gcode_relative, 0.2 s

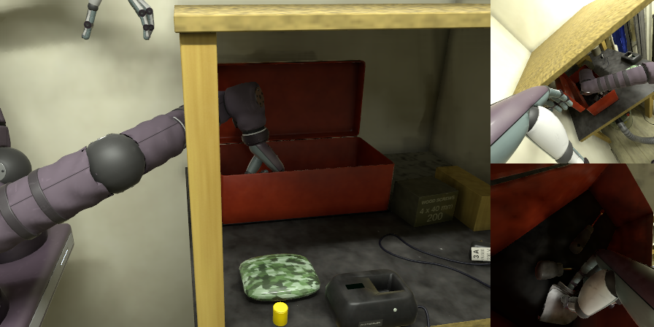R 662 74 31, -39 -19 -90, 92 0 -39, 0, tips 15 31 141, 15 48 142, 7 36 68, -9 35 60, -22 34 53. L 365 197 419, 0 0 -100, -100 0 0, 114, tips 15 24 137, 21 -109 141, 4 -109 141, -13 -110 136, -28 -111 118. Camera 503 -799 493, 15 91 -38, 99 -16 0

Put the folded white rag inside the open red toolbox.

T1 G91 G1 X10.7 Y-2.4 Z-1.5 A-1.7 B-0.2 C1.0 S0.0
